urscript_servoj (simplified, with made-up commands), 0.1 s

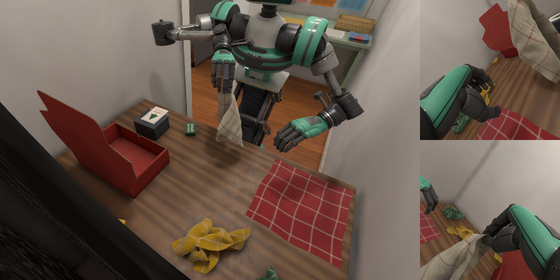R joints 91 40 -76 128 32 -63 66, 484 47 328, 48 29 -83, 70 44 57, 0, tips 16 37 125, 21 51 126, 5 51 127, -13 47 122, -28 49 110. L joints 10 44 15 115 82 -69 -31, 491 279 197, 30 -27 -92, -67 63 -40, 45, tips 15 -17 125, 21 -77 125, 4 -76 125, -12 -77 122, -27 -79 109. Torso joints 261. Base. Camera 1049 300 694, -62 -34 -70, -51 86 4
right: servoj([1.5898, 0.7054, -1.3230, 2.2343, 0.5503, -1.0915, 1.1539])
right: rq_move(255)
right: set_thumb([0.016, 0.037, 0.125])
right: set_index([0.021, 0.051, 0.126])
right: set_middle([0.005, 0.051, 0.127])
right: set_ring([-0.013, 0.047, 0.122])
right: set_little([-0.028, 0.049, 0.110])
left: servoj([0.1796, 0.7678, 0.2552, 2.0078, 1.4226, -1.2052, -0.5458])
left: rq_move(135)
left: set_thumb([0.015, -0.017, 0.125])
left: set_index([0.021, -0.077, 0.125])
left: set_middle([0.004, -0.076, 0.125])
left: set_ring([-0.012, -0.077, 0.122])
left: set_little([-0.027, -0.079, 0.109])
set_torso([0.261])
set_base([0.000, 0.000, 0.0000])

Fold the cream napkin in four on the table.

right: servoj([1.5824, 0.6878, -1.3293, 2.2514, 0.5845, -1.0740, 1.1290])
right: set_thumb([0.016, 0.049, 0.121])
right: set_index([0.021, 0.043, 0.123])
right: set_middle([0.004, 0.046, 0.124])
right: set_ring([-0.013, 0.048, 0.122])
left: servoj([0.1842, 0.8018, 0.2536, 2.0176, 1.3850, -1.2257, -0.4758])
left: rq_move(136)
left: set_index([0.020, -0.078, 0.125])
left: set_middle([0.004, -0.077, 0.126])
left: set_ring([-0.012, -0.077, 0.121])
left: set_little([-0.027, -0.080, 0.109])
set_base([0.000, 0.000, 0.0001])
